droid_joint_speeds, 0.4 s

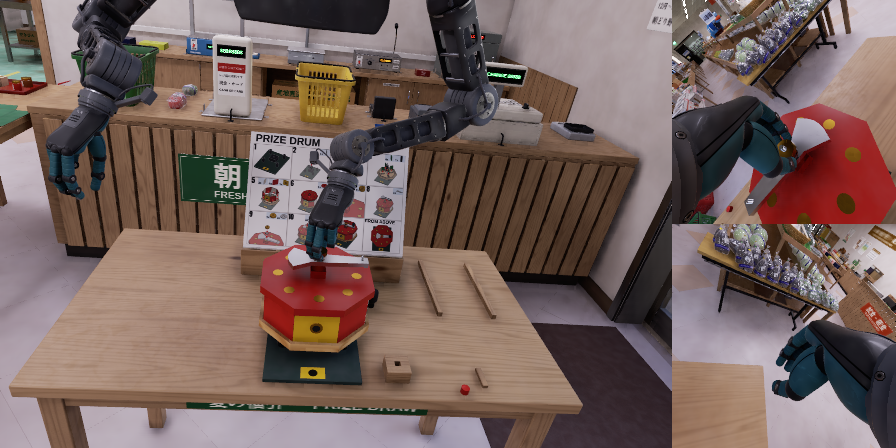R joints -24 50 -8 129 7 -70 62, 386 -341 1142, 0 0 -100, 92 -38 0, 22, tips 15 29 124, 24 66 126, 7 65 125, -10 41 66. L joints -16 31 -47 116 -19 -55 48, 292 84 1014, 0 1 -100, -97 26 0, 24, tips 16 -27 124, 23 -66 125, 6 -67 125, -10 -40 62. Torso joints 698. Base. Camera 1110 123 1516, -88 -1 -47, -7 99 10

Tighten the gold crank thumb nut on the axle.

[0.00, 0.00, 0.00, 0.00, 0.00, 0.00, 0.00, 0.77, 0.000, 0.000, 0.000, 0.000, 0.000, 0.000, 0.000, 0.000, 0.000, 0.000, 0.000, 0.000, 1.04, 0.60, -0.80, -0.13, 1.66, 0.68, -1.63, 0.90, 0.001, -0.008, 0.000, 0.000, 0.005, -0.001, 0.000, 0.003, -0.002, 0.000, -0.003, -0.006, 0.000, 0.000, 0.000, 0.000]
